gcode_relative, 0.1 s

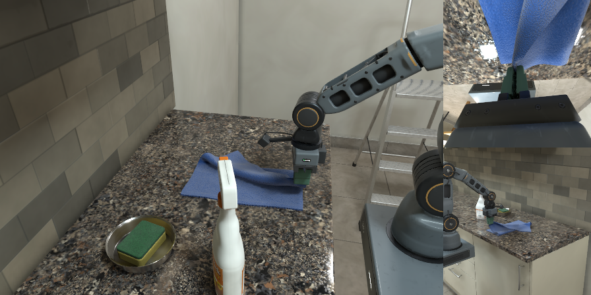R 356 -36 73, 0 -1 -100, 11 -99 1, 4. Camera 371 699 602, 22 -83 -52, -97 -24 -2

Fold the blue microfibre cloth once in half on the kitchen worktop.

G91 G1 X0.1 Y1.1 Z-1.1 A0.0 B0.0 C0.0 S0.0
